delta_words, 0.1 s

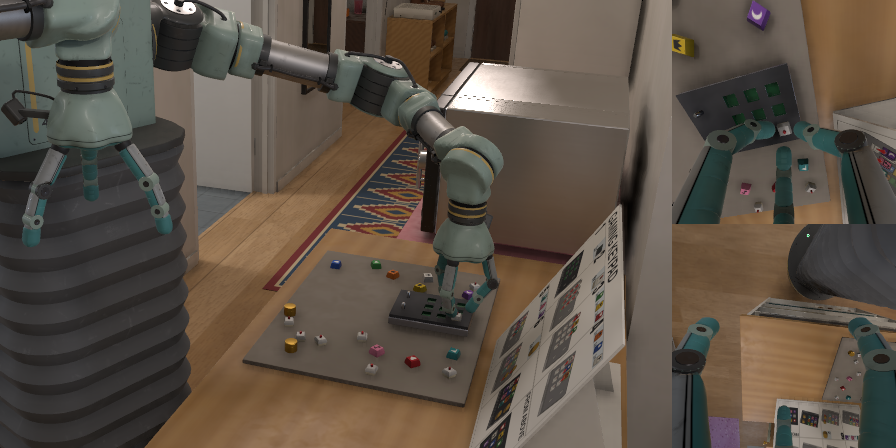R -263 371 893, 0 100 0, 65 0 76, 142, tips 0 -82 147, 71 41 147, -71 41 147. L 221 634 1204, 0 100 0, 100 0 -2, 25, tips 0 21 147, 18 -10 147, -18 -10 146. Base. Camera 690, 1 38 92, 100 -4 0

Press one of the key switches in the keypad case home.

L down 1 tipaway 0 close 1t500497500i499500500m501501500 B500500500
